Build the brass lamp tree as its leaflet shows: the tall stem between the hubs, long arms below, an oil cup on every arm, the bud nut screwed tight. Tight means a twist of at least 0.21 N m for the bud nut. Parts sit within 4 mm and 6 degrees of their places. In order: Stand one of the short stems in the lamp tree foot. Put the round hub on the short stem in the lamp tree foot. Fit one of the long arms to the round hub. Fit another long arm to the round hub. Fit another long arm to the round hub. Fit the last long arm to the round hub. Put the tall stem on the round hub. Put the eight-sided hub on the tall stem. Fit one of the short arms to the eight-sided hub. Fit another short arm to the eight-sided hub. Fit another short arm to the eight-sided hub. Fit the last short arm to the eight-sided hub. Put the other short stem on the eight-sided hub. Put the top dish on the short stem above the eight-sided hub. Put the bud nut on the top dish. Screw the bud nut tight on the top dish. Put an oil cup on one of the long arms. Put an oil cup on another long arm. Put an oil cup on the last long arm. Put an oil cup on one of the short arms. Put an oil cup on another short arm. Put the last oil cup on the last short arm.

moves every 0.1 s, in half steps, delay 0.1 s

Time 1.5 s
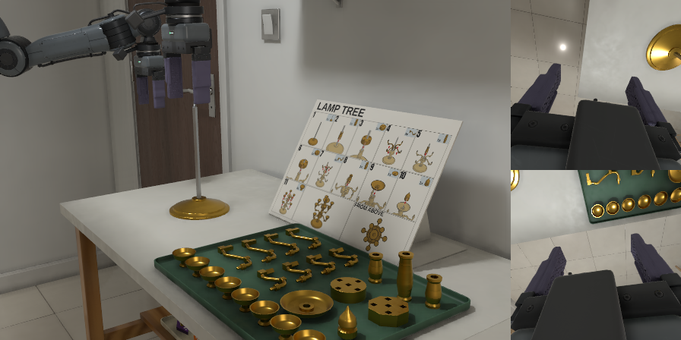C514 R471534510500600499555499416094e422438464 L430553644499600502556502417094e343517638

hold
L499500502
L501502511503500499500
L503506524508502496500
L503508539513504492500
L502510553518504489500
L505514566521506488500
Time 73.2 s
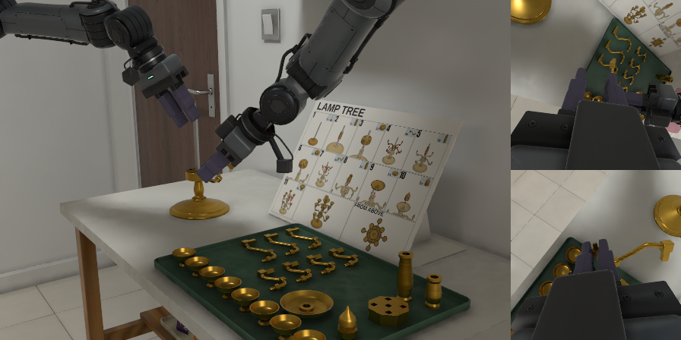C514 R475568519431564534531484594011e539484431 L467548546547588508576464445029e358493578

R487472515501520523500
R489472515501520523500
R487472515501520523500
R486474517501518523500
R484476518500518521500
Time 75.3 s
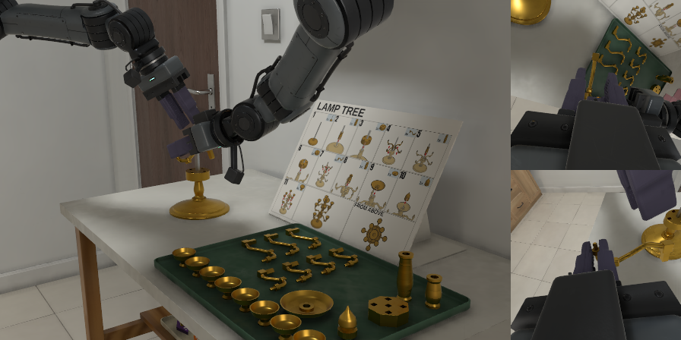C514 R460561533426538555560500580011e528493430 L468550547547588508576464445029e358493578

L516528503
L520532502
L518534503500498500500
L516532503
L516530503
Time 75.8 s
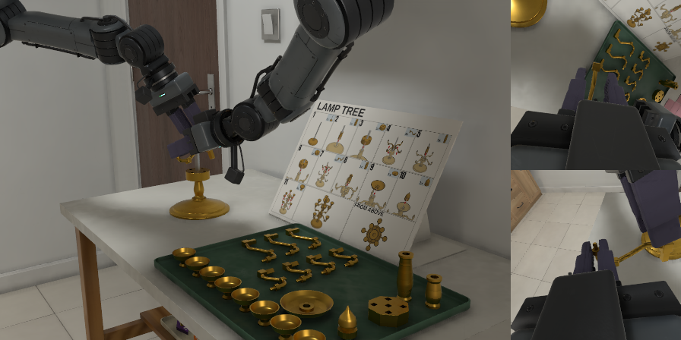C514 R460561533426538555560500580011e528493430 L473559548547588508576464446029e363496576

L513524504
L510518503
L506510502
L502504501
hold
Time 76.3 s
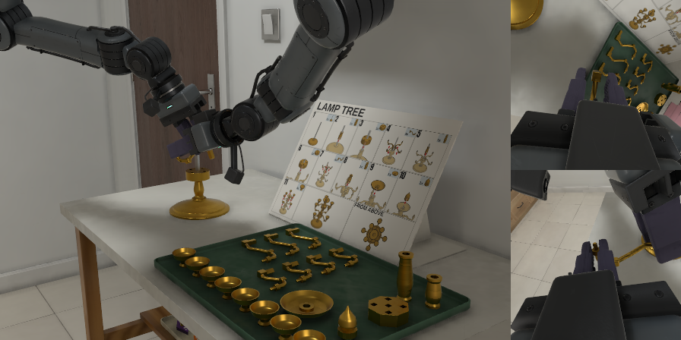C514 R460561533426538555560500580011e528493430 L475563548547588508576464446029e366497576

hold
hold
L500500500500500500471
hold
hold
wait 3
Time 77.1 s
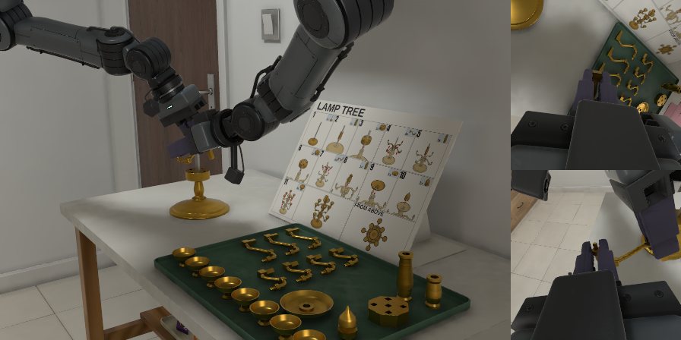C514 R460561533426538555560500580011e528493430 L475564548547588508576464446012e366497576

hold
hold
hold
hold
R500500500500500500521
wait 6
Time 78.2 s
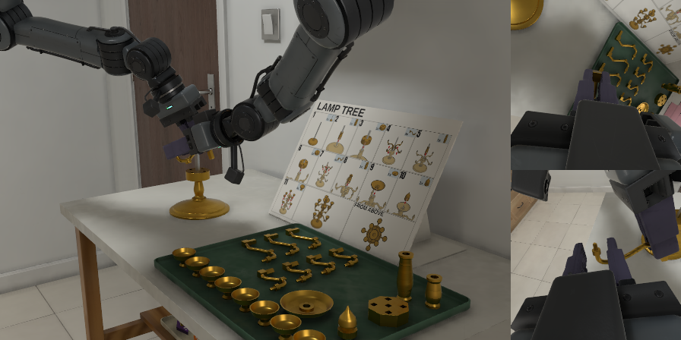C514 R460561533426538555560500580032e528493430 L475564548547588508576464446011e366497576

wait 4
R503498499
R508496494
R516492488500500500503
R522488482
R527486479500500500496
R530486478
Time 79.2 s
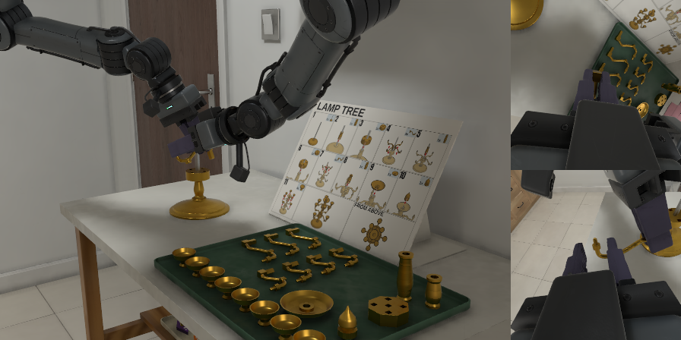C514 R464559530426538555560500580032e530491428 L475564548547588508576464446011e366497576

R532486478500500500492 L499500502
R526488483 L493502508503500503500
R518490489 L485504516506498508500e503496509
R508494494 L475504528510498516500
R503496497 L467506538512498521500
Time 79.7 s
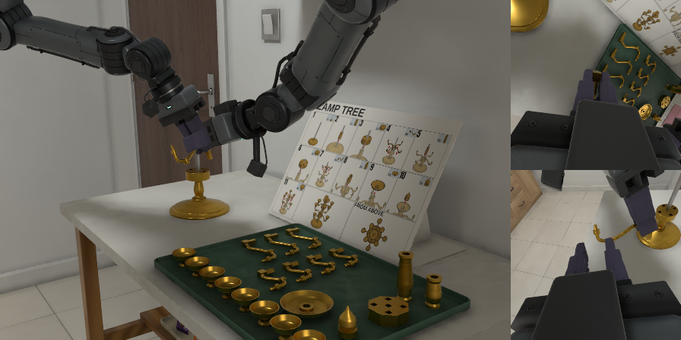C514 R471556525426539555560500580027e534486423 L474564550544589511578468446011e366497577

L462508543516498522500
L461510544516498524500
L464508549516496524500
L466510550514496521500
L471512558510496514500
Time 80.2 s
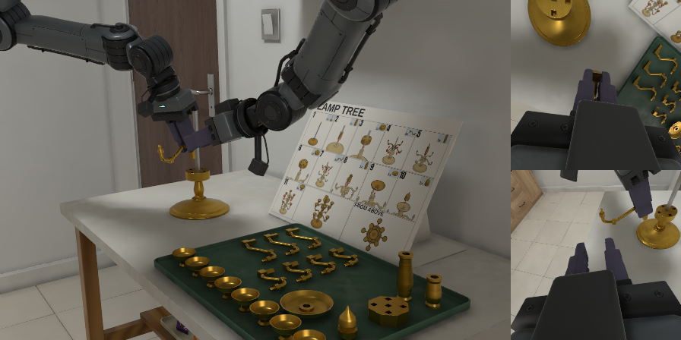C514 R471555524426538555560500580027e534485422 L464566562525594524583492445011e365497576

L477514562506496508500
L484516566503496505500
L493518563e496498501
L500522554500498500500
L506526548
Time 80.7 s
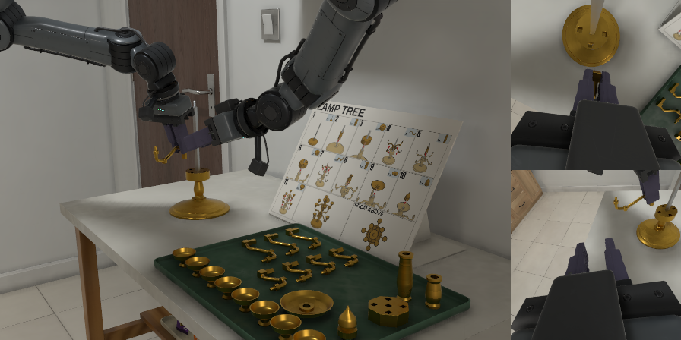C514 R471555524426538555560500580027e534485422 L458571579517594530585502447011e363497575

L511530533500498500500
L512530523
L510524514
L506516506
L502510501
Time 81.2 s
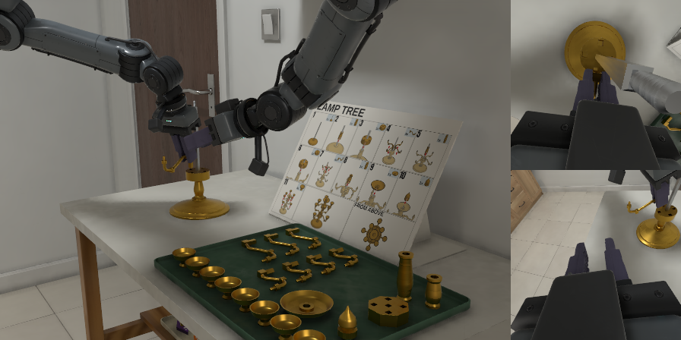C514 R471555524426538555560500580027e534485422 L461579588516594531586502448011e367497577

hold
hold
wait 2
L498502499
hold
L500504500
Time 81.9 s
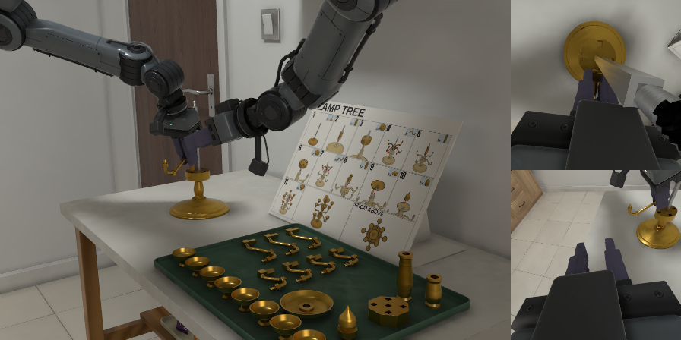C514 R471555524426538555560500580027e534485422 L461580588516594531585502448011e367497577

L500504500
L500504500
L500504500
L500504500
L500504500
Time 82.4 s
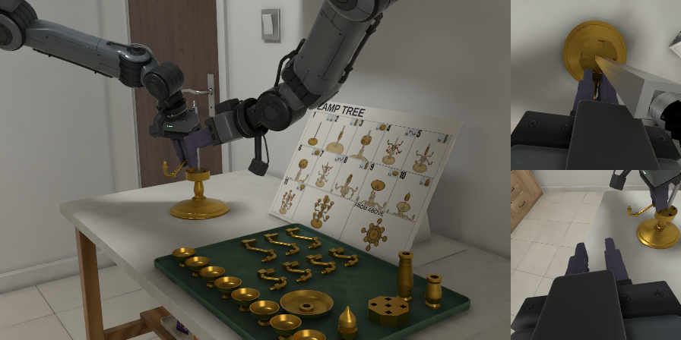C514 R471555524426538555560500580027e534485422 L461581588516594531585502448011e368497577

L500504500
L500504500
L500504500
L500504500
L500504500
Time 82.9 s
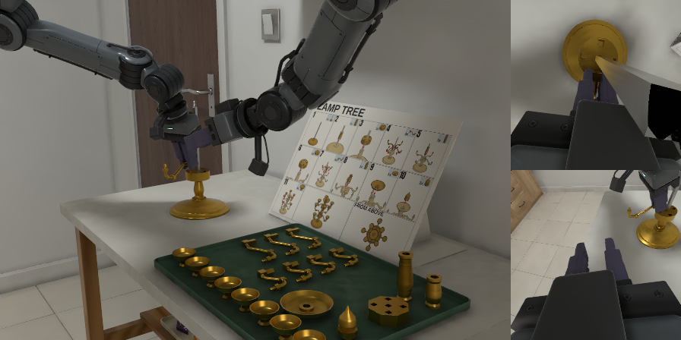C514 R471555524426538555560500580027e534485422 L461582588516594531585502448011e368497577

L500504500
L500504500
L500504500
L500504500
L500504500
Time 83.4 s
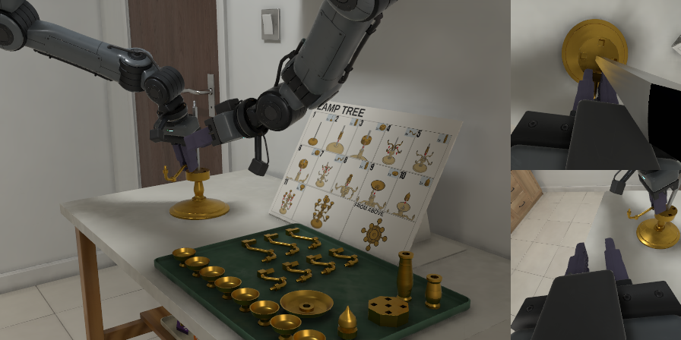C514 R471555524426538555560500580027e534485422 L461584588516594531585502448011e368497577

L501504498
L501504498
L500504500
L500504500
L500504500
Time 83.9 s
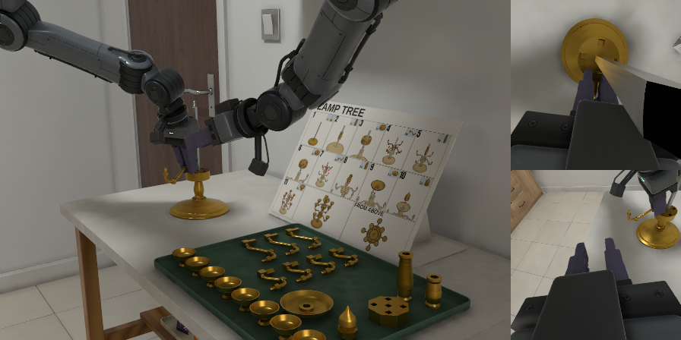C514 R471555524426538555560500580027e534485422 L461585588516594531585502448011e369497577

L500504500
L500504500
L498506499
L500500500
hold
hold
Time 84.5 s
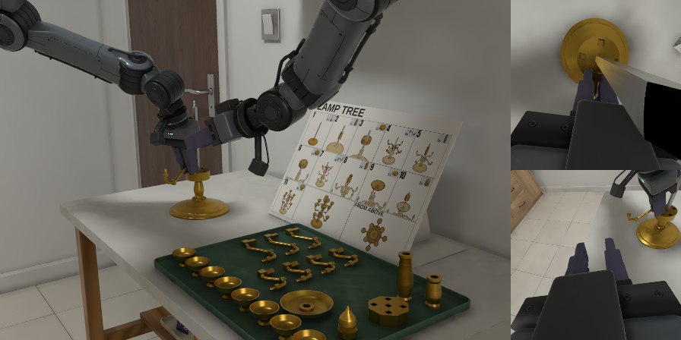C514 R471555524426538555560500580027e534485422 L461585588516594531585502448011e369497577

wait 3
L498500499500500500514
L498500499500500500510
hold
L500500500
hold
hold
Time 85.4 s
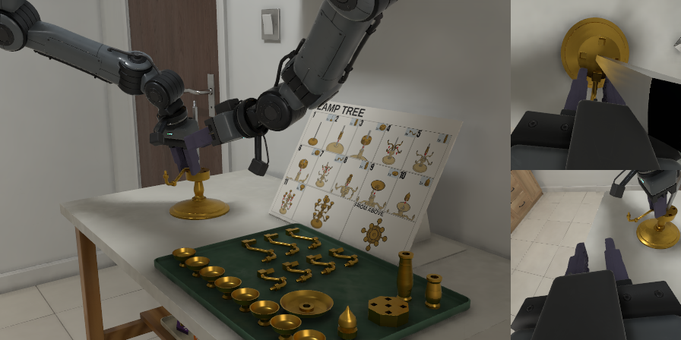C514 R471555524426538555560500580027e534485422 L461585588516594531585502448021e369497577

hold
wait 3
R503502499501498498500 L498496499
R505506497500494494500 L498488499
R508512494499490489500 L497482497
R513518492499486483500 L497474495
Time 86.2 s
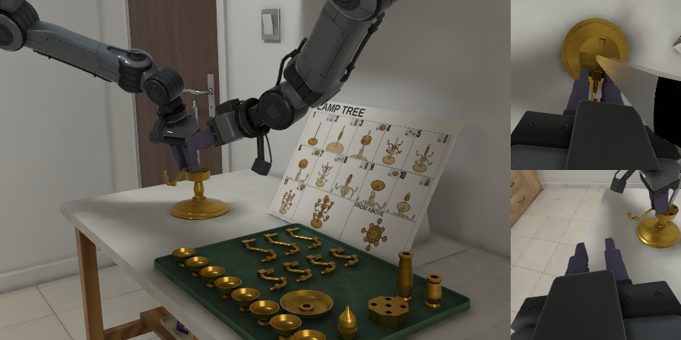C514 R472556524426541553557498582027e535485423 L461583588516594531586502448021e368497577

R516522490500484479500 L497466491
R518524491501482477500 L499462483499500497500
R518526489499480477500 L502462473495502494505
R520526489499478477500 L504460459494502492500
R520524489499478477500 L508458448493502489503
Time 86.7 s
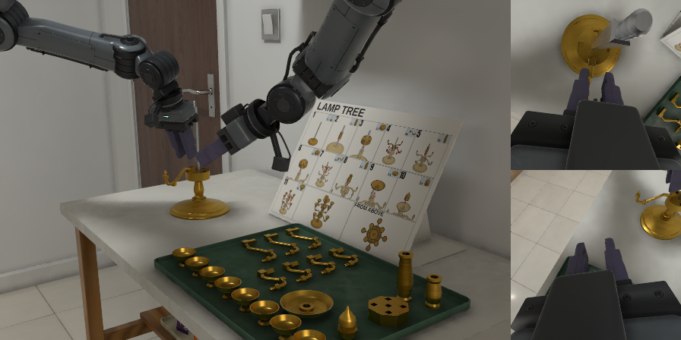C514 R477563521428556540541488590027e538483428 L460574583519594529585498447021e364497575

R520524489499480477500 L510460442492504487500e480498490
R520524489499480477500 L510460440490504486500
R520524489499480477500 L512460441490504486500
R523524488499480477500 L513460437490504486500e485496495
R522526490499480475500 L511460438490504486503
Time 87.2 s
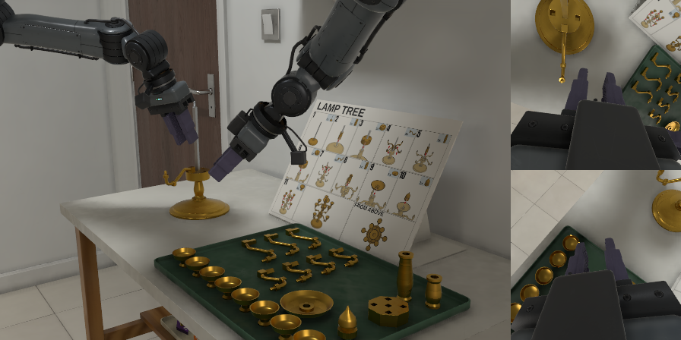C514 R482570518436572526519482597027e542483435 L463562566532593519582483445024e358497571

R521524492499480475500 L512460441490502486504
R520524489499480477500 L512460441492502487500
R523524488499480477500 L511462443492504487500
R522524490499480477500 L507468456493504489500
R523522493499480475500 L504478468494502492500
